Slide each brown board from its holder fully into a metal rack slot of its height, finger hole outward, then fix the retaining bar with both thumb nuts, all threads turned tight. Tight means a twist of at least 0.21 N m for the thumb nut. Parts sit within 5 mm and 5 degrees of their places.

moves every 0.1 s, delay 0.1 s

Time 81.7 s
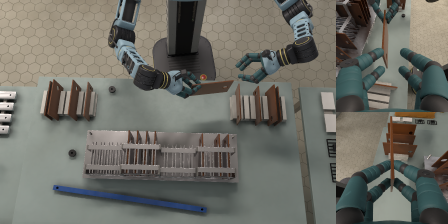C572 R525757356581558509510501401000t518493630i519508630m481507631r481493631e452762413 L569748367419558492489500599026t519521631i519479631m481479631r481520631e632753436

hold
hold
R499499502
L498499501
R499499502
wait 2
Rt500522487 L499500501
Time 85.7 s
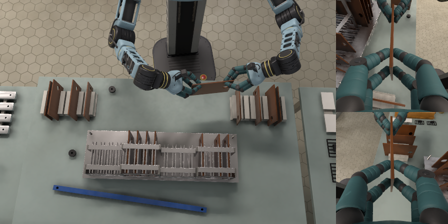C572 R525757356581558509510501401001t519492631i519510631m481509632r481491631e451762413 L558758361418556490486498599000t519506630i519492631m481492631r481507631e626758434

Rt500491500i500508500m500510500r500491500
Rt500490500i500509500m500510499r500491500
R500500502t500493500i500506500m500507499
Rm500503500r500497500
R496497502
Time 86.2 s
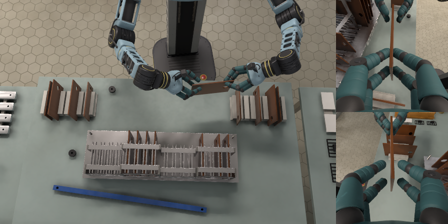C572 R525757356581558509510501401021t519482631i519518631m481519631r481482631e451762413 L558758361418556490486498599000t519506630i519492631m481492631r481507631e626758434

R489491501
R476484501500502500500
R460478502500505500500m500499500 L499499502
R443480505500512500500 L498500502500497500500
R429488510500521500500t500500501 L495502502500491500500
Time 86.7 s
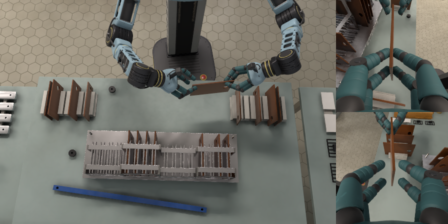C572 R516752356582558506506501400021t519481631i519519631m481519631r481481631e445761415 L558758361418556490486498599000t519506630i519492631m481492631r481507631e626758434

R420496514500528500500 L491504501500482500500
R415501518500533500500 L486507502500471499500
R414502520500534501500e447510564 L482509502499463499500
R415501520500535501500e456508566 L480510503499458500500
R416501520501535501500e468508564 L478510504499456500500
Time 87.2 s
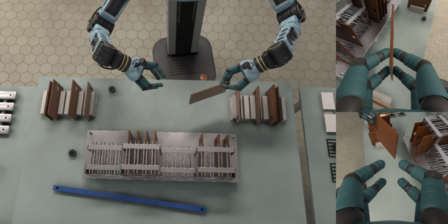C572 R483751361577557472466500406021t519481631i519519631m481518631r481481631e422766438 L554761360428558463454499589000t519506630i519492631m481492631r481507631e630762441

R416502521501536501500e480512560 L478510504499456501500
R416502522501536501500e492515554 L477510503498456501500
R415501522501536501500 L478511501498455501500t500477485
R415501521501537501500 L480513496498455500500
R415501520501537501500 L482519491498455499500
